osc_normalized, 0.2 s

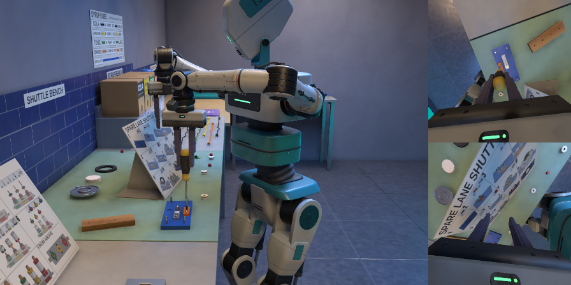R 380 -170 249, 0 1 -100, -97 26 0, 54. L 462 136 190, 0 0 -100, 73 -68 0, 29. Base. Camera 1031 1238 565, -51 -83 -24, -85 52 -1

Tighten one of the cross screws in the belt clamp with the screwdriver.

[0.000, 0.000, 0.000, 0.000, 0.000, 0.000, 0.15, -0.003, 0.001, 0.004, 0.001, 0.001, 0.688, 1.00, 0.000, 0.000, 0.000]
